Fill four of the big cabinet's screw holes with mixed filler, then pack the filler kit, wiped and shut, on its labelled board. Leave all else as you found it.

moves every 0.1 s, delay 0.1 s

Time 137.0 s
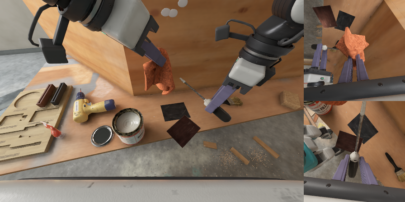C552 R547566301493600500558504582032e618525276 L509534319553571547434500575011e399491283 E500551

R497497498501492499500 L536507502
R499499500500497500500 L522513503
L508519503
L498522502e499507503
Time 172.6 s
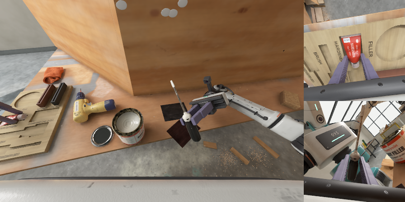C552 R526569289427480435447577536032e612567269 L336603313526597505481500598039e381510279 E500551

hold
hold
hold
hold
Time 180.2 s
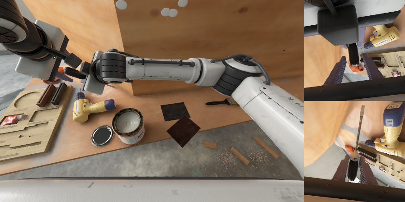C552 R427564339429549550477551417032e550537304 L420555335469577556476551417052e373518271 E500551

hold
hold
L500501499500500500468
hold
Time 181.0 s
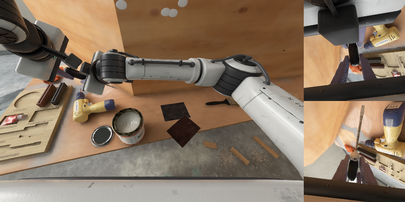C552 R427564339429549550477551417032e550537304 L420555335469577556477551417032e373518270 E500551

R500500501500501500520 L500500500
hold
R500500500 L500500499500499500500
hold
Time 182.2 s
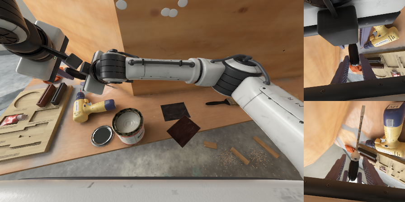C552 R427564339429549550477551417052e550537304 L420555335468577556477551417032e373518271 E500551

R513492494501500500500 L498501499
R523489493505500500500 L492503494499500498500
R529491500511500500500 L483506487497499495500
R528501515519500500500 L472511480495498491500
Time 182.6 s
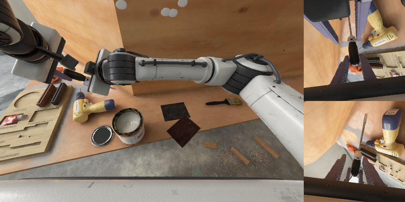C552 R435560336429546553477556420052e556536305 L418557333470578555478550416032e371518268 E500551

R530510521523501499500 L464514475493498489500
R539511511521501498500 L461516472493498489500
R548509499517502498500e545518489 L461515471493497489500
R553508494514502498500e547516484 L461514471493497489500
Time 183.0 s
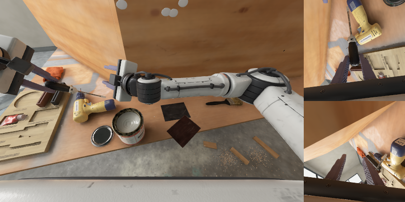C552 R451564342430529566478578442052e571544302 L402563322482587546489544411032e361525246 E500551

R552509493512502498500e548515480 L461515472493497488500
R551510492511501498500e548511476 L461515472493497488500
R551510490509501498500e549508472 L461515471493497489500
R552511489507501497500e548504468 L461514471493497489500
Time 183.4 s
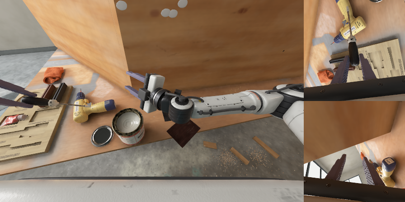C552 R474568338432518571479588458052e592550294 L384570310498594535500535406032e359531222 E500551

R552510489507501497500e547501463 L461514472493497489500
R551510488507501497500 L461514472492497489500
R551511488506501497500 L461514471492498489500
R550511487506501497500 L461513472493498490500e503504491
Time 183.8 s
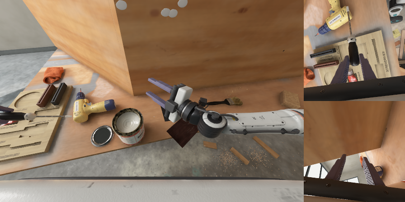C552 R497572332434514574483593468052e613551277 L366576297514596524510523403032e361534209 E500551

R548511484506501497500 L461513472493497490500e501502497
R543513479507500497500 L461514472493497489500e500500502
R537514474507500497500 L461514472493497489500
R531516467506500497500 L462513473493498490500
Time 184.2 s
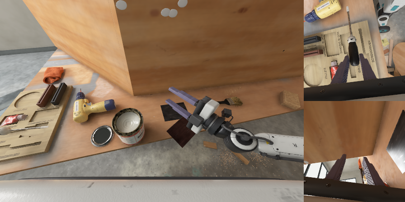C552 R518578324435509576488597477052e628548253 L349582284531594516516511402032e362534208 E500551

R526517462506500497500 L467516476493498492500
R522518458507500497500 L477521485495498495500
R520519456507500497500 L487523492497499497500
R520519455506500497500 L495520497
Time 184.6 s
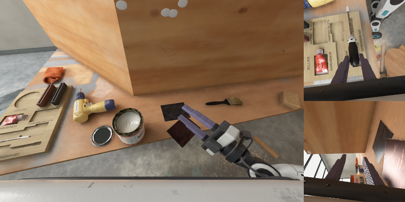C552 R529585306436506577493599487052e633543236 L336591275542590509520501402032e360532214 E500551

R520519455506500497500 L499513500
R519519455507500497500 L500506500
R517522460506500497500
R512529471505500498500
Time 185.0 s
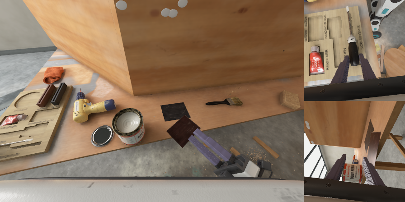C552 R538594285436502577499600496052e634540230 L335596275542590508520500402032e360532216 E500551

R506533483504500499500
R500531496e494527515
R497523502
R498511503
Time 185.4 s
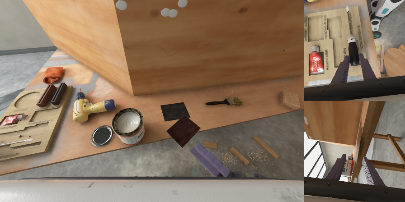C552 R540607279436500577500600501052e632550233 L335595275542591508520500402032e360532216 E500551

hold
hold
hold
R493500508 L500507500
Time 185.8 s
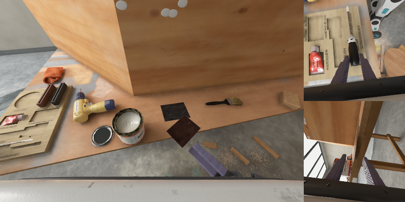C552 R540609280436500577500600500052e631552235 L335596275542591508520500402032e360532216 E500551

R487500516 L501514500
R486500518 L501514500
R487500515 L500512500
R491500511 L500509500
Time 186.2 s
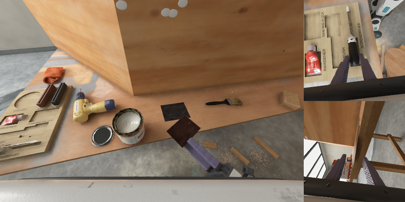C552 R534609286436500577500600500052e630555237 L336601275542590508520500402032e360532216 E500551

R495500506 L500505500
R498500503 L500502500
R499500501
hold
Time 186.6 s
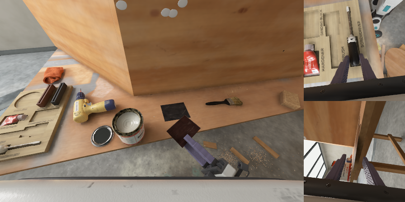C552 R532609289436500577500600500052e629557239 L336603275542591509520500402032e360533216 E500551

hold
R500500500500500500460 L500500500500501500515
R500500500500500500460 L500500500500501500511
R500500500500500500460
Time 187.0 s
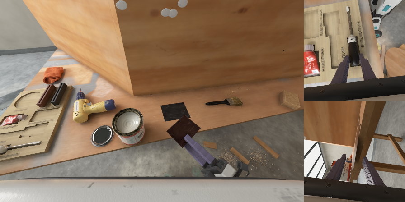C552 R532609289436500577500600500052e629557239 L335603275542591508519500402032e360533216 E500551

hold
R500500500500500500460
R500500500500500500476
hold
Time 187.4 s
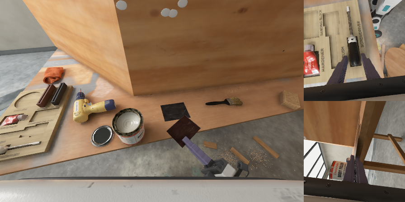C552 R532609289436500577500600500001e629557239 L335603275542591508519500402043e360532217 E500551

hold
hold
hold
hold
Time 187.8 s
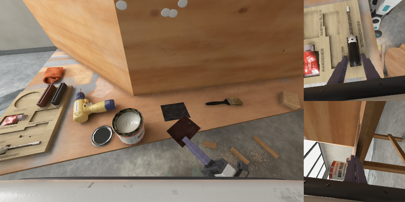C552 R532609289436500577500600500000e629557239 L335603275542591508519500402043e360532217 E500551

hold
L500498500
L500487500
L500477500
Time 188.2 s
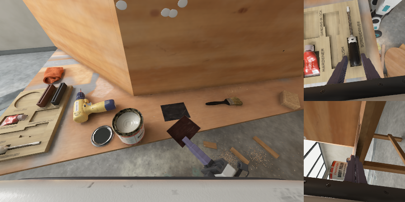C552 R532609289436500577500600500000e629557239 L335602275542591508519500402043e360532216 E500551

L500475500
L500479499
L500488500
L500496500
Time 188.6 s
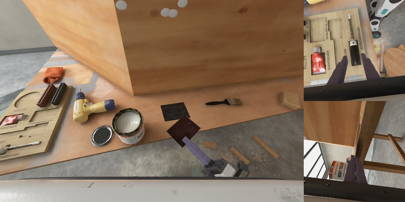C552 R532609289436500577500600500000e629557239 L335592275541591508519500402043e360532216 E500551

hold
hold
R500488500 L509497504501499497491
R499475501501499500500 L520492509502498494500e502505495
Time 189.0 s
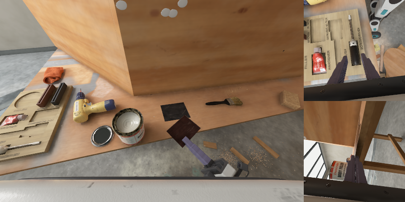C552 R532608288436500577500600500000e629557239 L336591275542590508520500402043e360532216 E500551

R489466504505497498500 L532485515504496490500
R478462507511495496500 L543480522505495487500
R470462510516492495500 L548478524506495485500
R464464512518491495500 L550477524507495484500
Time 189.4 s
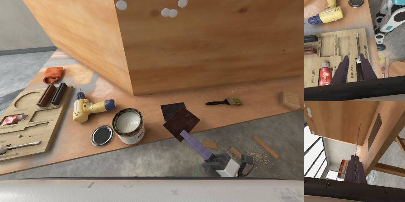C552 R526593291432494573504599512000e631551237 L352584283555582517526502403034e361534213 E500551

R462464512519491495500 L550476523506495483500
R462465512519490494500 L550476521505496483500
R463465512519490494500e491506526 L550476516505498483500e503508492
R463466511519491494500e489505530 L551475510505500482500
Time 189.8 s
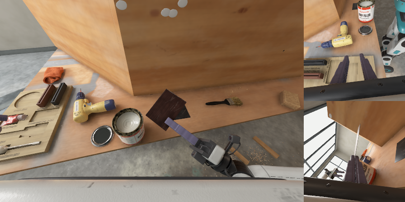C552 R509577297421482558509591541000e629555245 L374574292572565527533503405034e362535209 E500551

R461469509519491493500 L552475503504503481500
R460471508520490493500 L553475497503505481500
R459475504521489493500 L553474494503506481500
R457480499521489493500 L553474493502507480500
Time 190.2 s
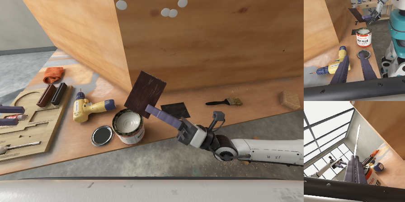C552 R491563300411475539509573568000e623558259 L398563292588541525528499404034e363538205 E500551

R454486494522489493500 L552475492502508480500
R451490490524489492500 L548476492502507482500e501508500
R450492488524489492500 L537481494502505486500e502515501
R451494487524488492500 L524487496501503490500e503518500
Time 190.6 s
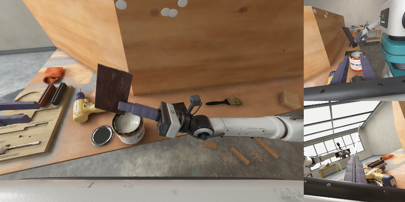C552 R470557297404477514502544590000e610559276 L420552289598515516517495401034e364540204 E500551

R452495488524488492500 L512494498501502495500e502512501
R454497489522489492500 Le501505500
R465498491517492494500 L500500500
R479499494511495496500
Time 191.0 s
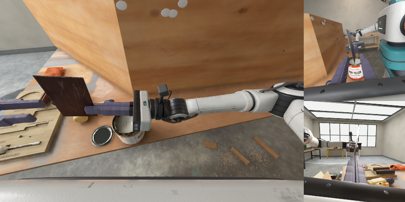C552 R449555292401488490489511599000e592549294 L424550288599509513514496401034e365546204 E500551

R491499497505498498500
hold
hold
R500500501 L510501501
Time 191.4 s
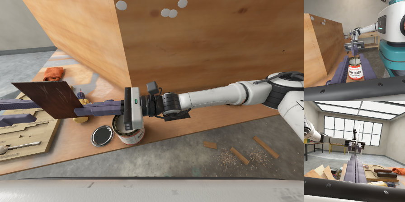C552 R445555291401491486486504599000e585544298 L424550288599509513514496401034e364546204 E500551

L519502503
L520502503
L517501503
L512501502
